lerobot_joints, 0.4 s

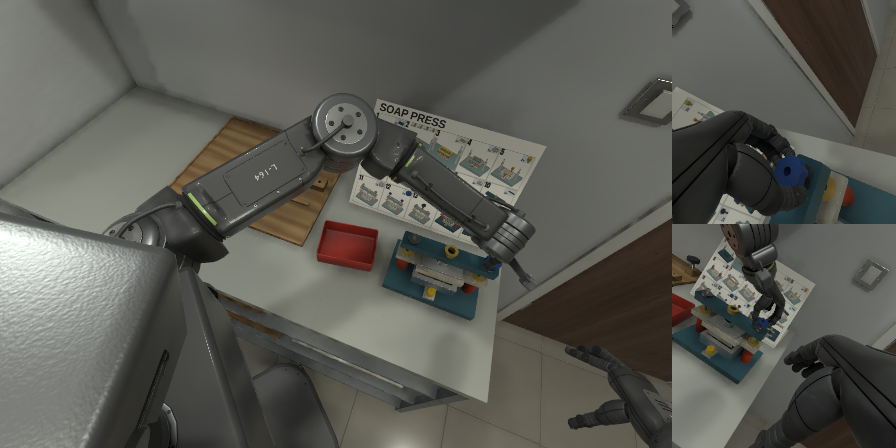R joints 62 54 -47 98 95 -68 -4, 542 -188 250, -10 26 -96, 72 68 12, 81, tips 13 -10 103, 18 89 104, 3 90 105, -11 90 102, -24 88 86. L joints 103 13 -118 76 71 -59 81, 643 35 173, -2 1 -100, -99 -11 1, 26, tips 13 -19 104, 20 -58 105, 5 -57 105, -8 -34 54, -18 -33 49. Torso joints 787. Base. Camera 187 -57 753, 29 47 -83, 88 -47 4
{"right_j1.pos": 61.8, "right_j2.pos": 54.0, "right_j3.pos": -47.4, "right_j4.pos": 98.2, "right_j5.pos": 94.5, "right_j6.pos": -68.4, "right_j7.pos": -4.1, "right_grip.pos": 100, "right_thumb_x.pos": 12.6, "right_thumb_y.pos": -10.3, "right_thumb_z.pos": 103.3, "right_index_x.pos": 17.7, "right_index_y.pos": 89.0, "right_index_z.pos": 104.3, "right_middle_x.pos": 3.3, "right_middle_y.pos": 89.5, "right_middle_z.pos": 105.3, "right_ring_x.pos": -10.5, "right_ring_y.pos": 89.9, "right_ring_z.pos": 102.2, "right_little_x.pos": -23.6, "right_little_y.pos": 87.9, "right_little_z.pos": 85.7, "left_j1.pos": 103.3, "left_j2.pos": 12.7, "left_j3.pos": -117.8, "left_j4.pos": 76.2, "left_j5.pos": 71.0, "left_j6.pos": -58.6, "left_j7.pos": 80.6, "left_grip.pos": 32, "left_thumb_x.pos": 13.2, "left_thumb_y.pos": -19.3, "left_thumb_z.pos": 104.4, "left_index_x.pos": 20.1, "left_index_y.pos": -58.3, "left_index_z.pos": 105.5, "left_middle_x.pos": 4.7, "left_middle_y.pos": -56.8, "left_middle_z.pos": 105.3, "left_ring_x.pos": -8.3, "left_ring_y.pos": -34.0, "left_ring_z.pos": 53.9, "left_little_x.pos": -17.5, "left_little_y.pos": -32.8, "left_little_z.pos": 48.8, "t1.pos": 787.4, "forward.pos": 0.0, "left.pos": 0.0, "turn_left.pos": 0.0}

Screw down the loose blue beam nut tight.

{"right_j1.pos": 61.7, "right_j2.pos": 54.2, "right_j3.pos": -47.3, "right_j4.pos": 98.4, "right_j5.pos": 94.6, "right_j6.pos": -68.4, "right_j7.pos": -4.0, "right_grip.pos": 100, "right_thumb_x.pos": 12.5, "right_thumb_y.pos": -10.3, "right_thumb_z.pos": 103.3, "right_index_x.pos": 17.8, "right_index_y.pos": 89.0, "right_index_z.pos": 104.3, "right_middle_x.pos": 3.3, "right_middle_y.pos": 89.5, "right_middle_z.pos": 105.3, "right_ring_x.pos": -10.6, "right_ring_y.pos": 89.9, "right_ring_z.pos": 102.2, "right_little_x.pos": -23.7, "right_little_y.pos": 87.8, "right_little_z.pos": 85.8, "left_j1.pos": 92.3, "left_j2.pos": 22.6, "left_j3.pos": -100.9, "left_j4.pos": 68.5, "left_j5.pos": 100.5, "left_j6.pos": -44.9, "left_j7.pos": -8.5, "left_grip.pos": 12, "left_thumb_x.pos": 13.9, "left_thumb_y.pos": -40.6, "left_thumb_z.pos": 98.1, "left_index_x.pos": 18.8, "left_index_y.pos": -46.9, "left_index_z.pos": 102.3, "left_middle_x.pos": 4.5, "left_middle_y.pos": -45.9, "left_middle_z.pos": 101.3, "left_ring_x.pos": -8.3, "left_ring_y.pos": -34.0, "left_ring_z.pos": 51.2, "left_little_x.pos": -17.0, "left_little_y.pos": -32.8, "left_little_z.pos": 46.5, "t1.pos": 787.4, "forward.pos": -0.1, "left.pos": -0.1, "turn_left.pos": 0.0}
